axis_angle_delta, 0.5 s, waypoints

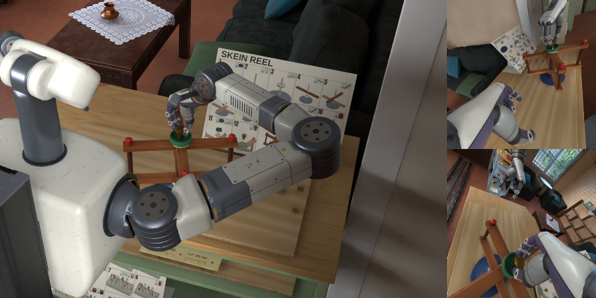R 491 -64 959, -1 0 -100, 44 90 -1, 21, tips 15 28 124, 24 64 125, 6 63 125, -10 41 58, -21 40 52. L 457 253 930, -21 -27 -94, -79 62 0, 46, tips 15 -5 125, 15 -89 126, 6 -43 74, -10 -40 66, -21 -39 59. Base. Camera -631 -614 1928, 72 28 -64, 40 -92 6

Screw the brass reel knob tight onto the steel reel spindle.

right position: 0.0 0.0 -0.1; rotation: -0.01 0.00 -1.00 51.1; gripper: 0.6; thumb: 0.2 1.3 -0.3; index: -0.1 -0.5 -0.2; middle: 0.0 -0.7 -0.3; ring: 0.0 0.0 -0.1; little: 0.0 0.1 -0.2
left position: 0.0 0.0 0.0; gripper: 4.5; thumb: 0.0 0.0 0.0; index: 0.0 0.0 0.0; middle: 0.0 0.0 0.0; ring: 0.0 0.0 0.0; little: 0.0 0.0 0.0
base: 0.0 0.0 0.0
